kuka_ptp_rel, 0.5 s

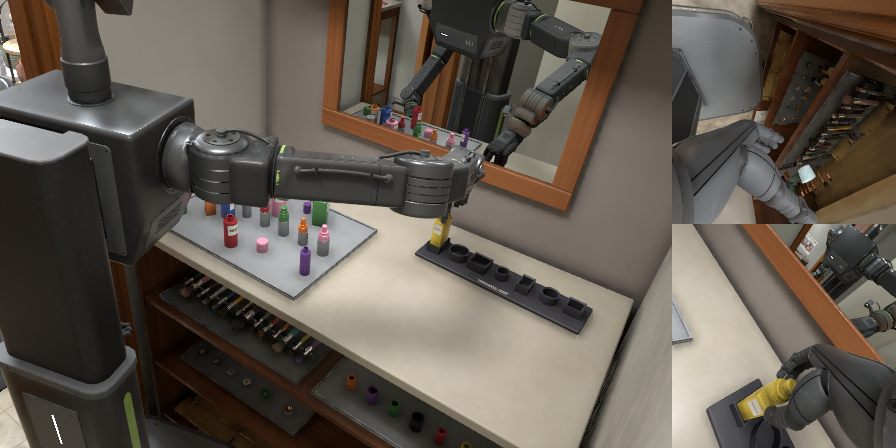R joints 91 77 -110 74 103 -37 -14, 535 -530 931, -2 -1 -100, 100 9 -3, 36, tips 13 15 105, 20 64 106, 6 64 106, -8 34 54, -18 33 48. L joints -54 7 2 97 106 -49 56, 146 114 714, 64 -73 22, -5 25 97, 81, tips 13 10 103, 18 -89 104, 3 -90 105, -11 -90 102, -24 -88 86. Torso joints 744. Base. Camera -605 -594 1621, 80 23 -56, 32 -94 8

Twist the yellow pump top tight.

R: PTP_REL {A1 -4.91, A2 -11.14, A3 4.29, A4 -25.10, A5 21.26, A6 -24.84, A7 -46.25}
R: GRIP(36.6)
R: SET_little({little_x 0.1, little_y 0.7, little_z 1.1})
L: PTP_REL {A1 -0.24, A2 0.02, A3 0.03, A4 0.33, A5 -0.01, A6 0.02, A7 0.06}
SET_torso({t1 -1.2})
